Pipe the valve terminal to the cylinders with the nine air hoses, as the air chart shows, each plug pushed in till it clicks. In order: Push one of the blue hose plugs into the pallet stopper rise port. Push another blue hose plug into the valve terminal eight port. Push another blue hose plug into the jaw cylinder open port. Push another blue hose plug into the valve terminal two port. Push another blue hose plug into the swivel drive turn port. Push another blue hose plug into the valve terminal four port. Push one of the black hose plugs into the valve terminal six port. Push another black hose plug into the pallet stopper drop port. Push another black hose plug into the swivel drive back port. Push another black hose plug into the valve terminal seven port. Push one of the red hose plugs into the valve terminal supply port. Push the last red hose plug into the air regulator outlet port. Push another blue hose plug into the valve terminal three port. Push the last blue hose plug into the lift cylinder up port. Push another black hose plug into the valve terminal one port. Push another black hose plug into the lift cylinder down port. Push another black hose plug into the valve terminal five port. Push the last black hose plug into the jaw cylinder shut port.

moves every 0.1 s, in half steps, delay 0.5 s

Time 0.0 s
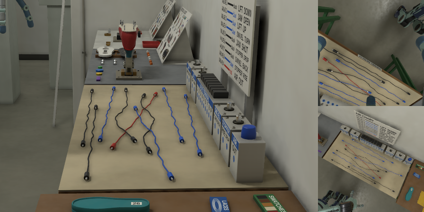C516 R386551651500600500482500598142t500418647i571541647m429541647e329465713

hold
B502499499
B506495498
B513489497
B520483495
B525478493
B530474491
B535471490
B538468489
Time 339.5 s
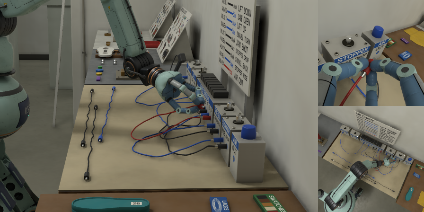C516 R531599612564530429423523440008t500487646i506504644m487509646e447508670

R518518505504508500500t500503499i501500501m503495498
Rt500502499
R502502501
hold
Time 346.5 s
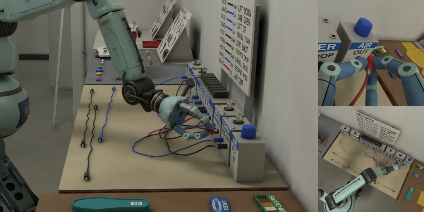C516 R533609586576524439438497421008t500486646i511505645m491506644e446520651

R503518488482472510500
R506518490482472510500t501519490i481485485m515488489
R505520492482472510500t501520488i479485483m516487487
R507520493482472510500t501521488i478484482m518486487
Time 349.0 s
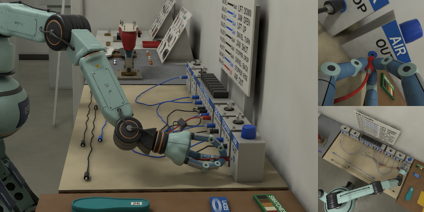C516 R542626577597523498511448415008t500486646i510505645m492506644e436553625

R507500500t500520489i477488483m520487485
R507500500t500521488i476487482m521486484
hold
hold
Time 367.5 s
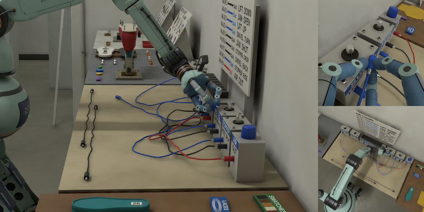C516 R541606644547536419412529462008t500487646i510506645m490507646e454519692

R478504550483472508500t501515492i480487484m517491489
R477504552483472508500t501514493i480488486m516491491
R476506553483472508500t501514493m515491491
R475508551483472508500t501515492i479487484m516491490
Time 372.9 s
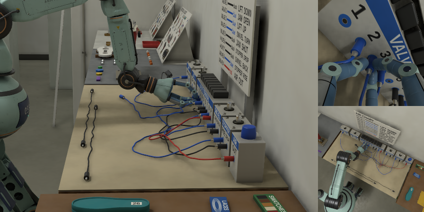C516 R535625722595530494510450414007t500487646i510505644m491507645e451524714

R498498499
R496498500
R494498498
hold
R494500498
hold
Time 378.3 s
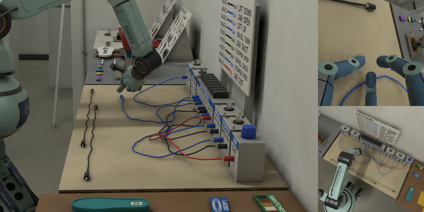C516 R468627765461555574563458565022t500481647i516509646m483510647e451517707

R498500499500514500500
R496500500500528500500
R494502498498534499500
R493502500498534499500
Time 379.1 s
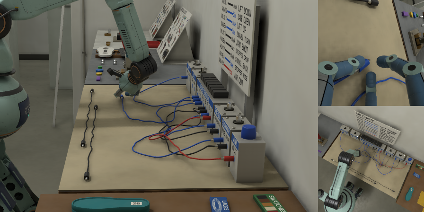C516 R467630766468555577569458559022t500481647i516509646m483510647e451518707

hold
hold
R500502500
R500504500
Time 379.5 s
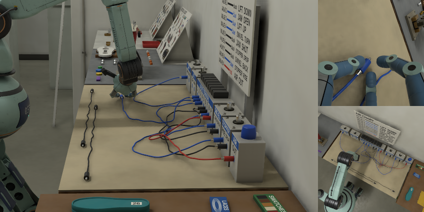C516 R466631766485556582580458543022t500481647i516509646m483510647e450514706

R502506501497500501500
R502508501
R500508500
R500506500
R500506500
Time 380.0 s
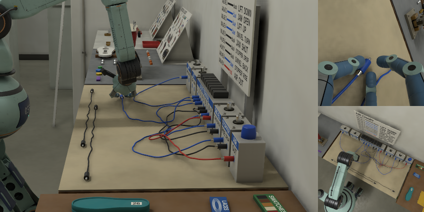C516 R466632766485556582580458543022t500481647i516509646m483510647e450514706

R498506499
R498504499
Rm500499500
hold
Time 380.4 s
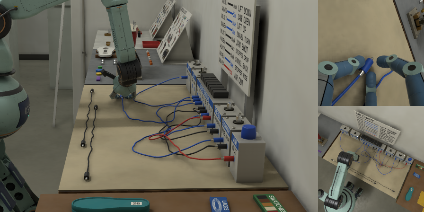C516 R466633766485557581580459543022t500481647i516509646m483510647e450515707

hold
R500504500t500501500i498499499m502497499
Rt500504498i494497497m506496497
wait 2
Rt500501500i500499500m501498499
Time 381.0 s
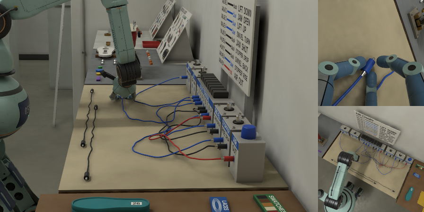C516 R466634766485556581580459543021t500482646i516509646m484510647e450515707

Ri501500501m500498500
hold
hold
hold
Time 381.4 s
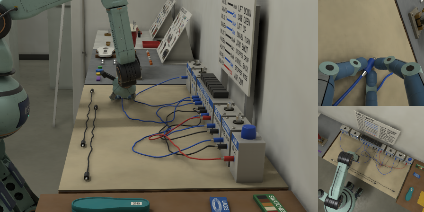C516 R466634766485557581580459543013t500485645i511507644m488509645e450516707

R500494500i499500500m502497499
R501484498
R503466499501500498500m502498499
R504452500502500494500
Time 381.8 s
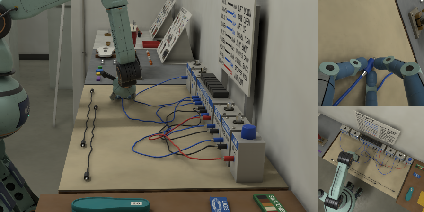C516 R466634766485557581580459543014t500485645i512507645m487509646e450516707

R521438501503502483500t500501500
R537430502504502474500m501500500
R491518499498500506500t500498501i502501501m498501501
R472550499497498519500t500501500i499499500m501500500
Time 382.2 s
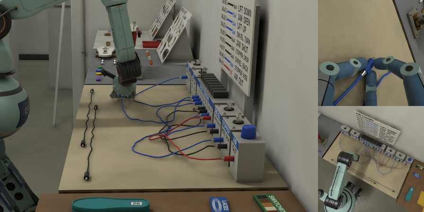C516 R466630766486557581580459543012t500485645i511507645m488507645e449512706

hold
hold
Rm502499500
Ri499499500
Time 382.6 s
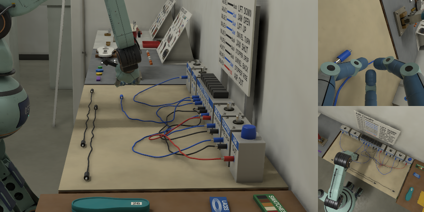C516 R468623766490557582577453542011t500486645i511507645m488507645e446506705

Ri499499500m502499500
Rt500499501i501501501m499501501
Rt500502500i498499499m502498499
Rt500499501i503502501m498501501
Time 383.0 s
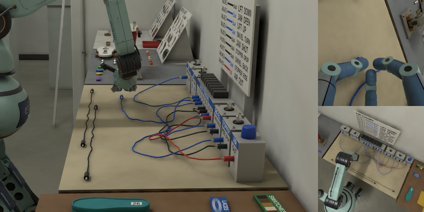C516 R467626766487556582579456543009t500487645i510506645m489506645e447508706

R497504501500504500500t500498501i503502501m497502501
R494508498501506503500t500495501i505503502m495503502
R494512498501508503500t500495500i505503501m494503501
R495516497501508503500t500496500
R496520500501506503500
R497520501501504503500m499501500
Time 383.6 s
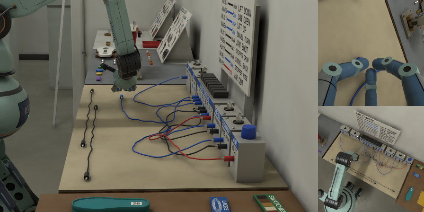C516 R467626766488556582579456542008t500487646i510506645m490506645e447509706

R499512502499502502500
R500504500
hold
hold
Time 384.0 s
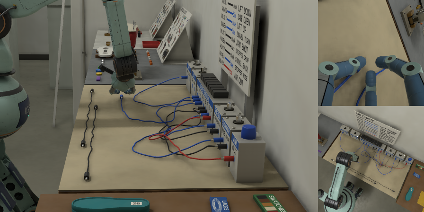C516 R465629765491556582582458538020t500482646i516509646m484509647e448511706

hold
R502504501500502500500
R501506503
R501506503
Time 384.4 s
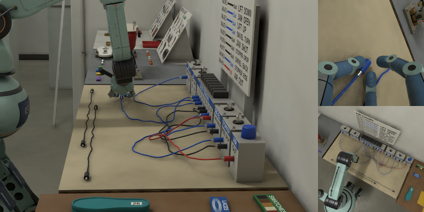C516 R465631766492556582583459537021t500481647i516509646m484509647e449512706

R501506503
hold
R502504501
R502506501
R500506500
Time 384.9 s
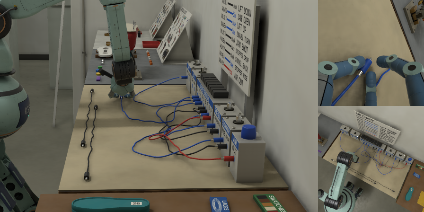C516 R465632766492556582584459536021t500481647i516509646m484509647e449513707

hold
hold
R501504498t500501500i499499500m502499500
Rt500504499i495497498m506497498
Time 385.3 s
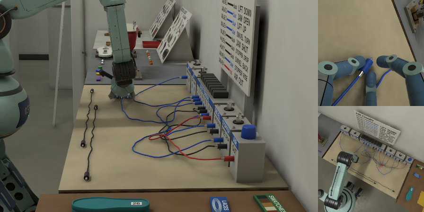C516 R466633766492556582584459536021t500481647i516509646m484509647e450514707

R502504501i494496497m506496497
R502504501t500503499i494497498
Rt500503499m504497498
hold
hold
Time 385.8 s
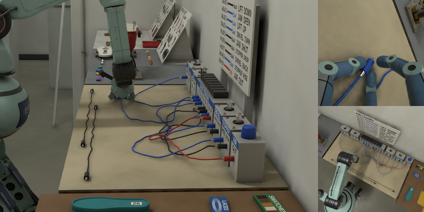C516 R466634766492556582584459536018t500483646i515509646m486509646e450515707

Rm503496498
hold
hold
R499492502
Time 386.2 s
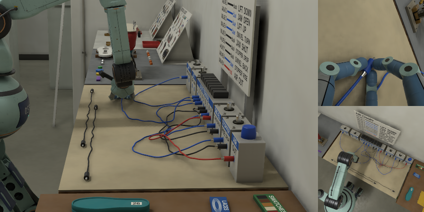C516 R466634766492556582584459536011t500486645i510506644m488509645e450515707

R499480502
R502464501501500498500t500501500i501501501m501497500
R506448502502500494500
R519436500503500483500
R532430501503500473500t500503499m503497499
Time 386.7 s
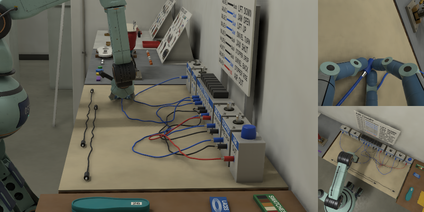C516 R466634766492556582584459536011t500485645i509506644m488509645e450515707

R543436499503500469500
R552442500506500468500
R559450497505502473500i500499500
R564454493503502476500
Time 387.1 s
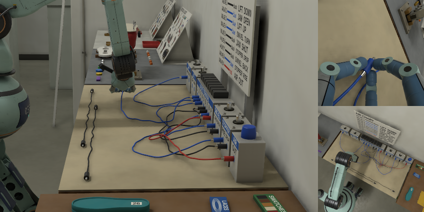C516 R468623766496556583581453535012t500485646i510506645m487508646e445505706

R572462491503500481500
R574472492502500482500
R575478493503500481500
R575482493503502481500
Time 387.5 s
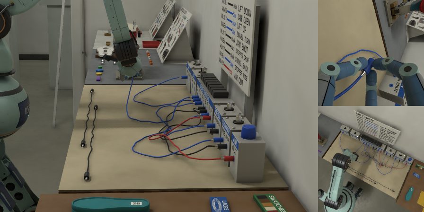C516 R477611766507553584570437534012t500485646i510506645m487508646e441498704

R577486494503502481500
R578488500503500481500
R579492502503500481500
R580496501504502479500
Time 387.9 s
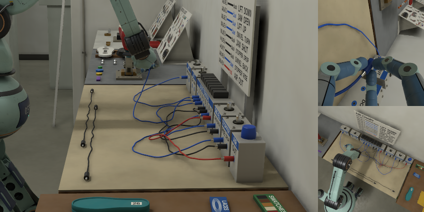C516 R495603764516549585558425533011t500485646i510506645m487508647e441498701

R579504498503502476500
R577514499503502476500
R563526502503502481500t500503499i498499500m504496498
R546534503501502487500t500504499i498499499m505495497
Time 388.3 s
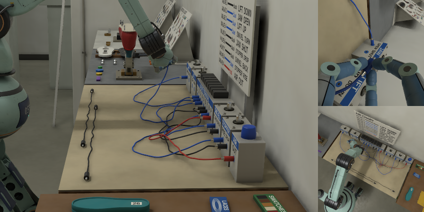C516 R511600764522545586548418531011t500485646i510506645m487508647e444502700

R528530504
R514518504502502497500m503496498
R505508503i501501500
hold
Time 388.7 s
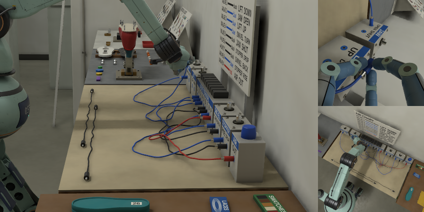C516 R528602764529539587533410529011t500485646i510506645m487508646e450512699

R500500500
hold
hold
R501504498
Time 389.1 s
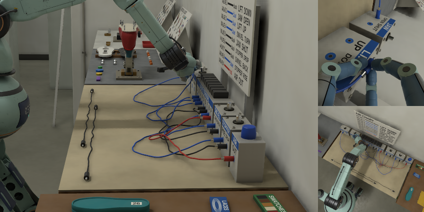C516 R534607764531537587529409528009t500485646i508504644m488508646e454521700

R504508498t500502499m502497499
R505508496t500501500m501499500
R504506498t500499500m499500500
R506506499m499500500
R506506502
R506504502
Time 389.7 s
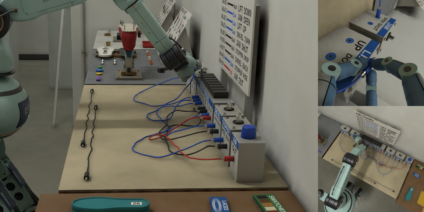C516 R534607764532537587529409528010t500485646i509505644m488508646e454522700

R504502500
hold
hold
Ri503502502m500499500
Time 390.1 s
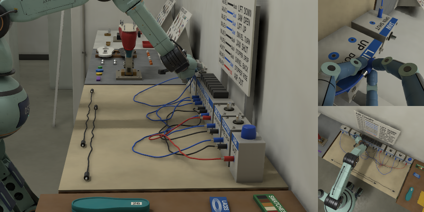C516 R535609764532537587529409528012t500484647i509505644m488509647e455524700

Rt500503499i499500500m503497498
hold
hold
hold
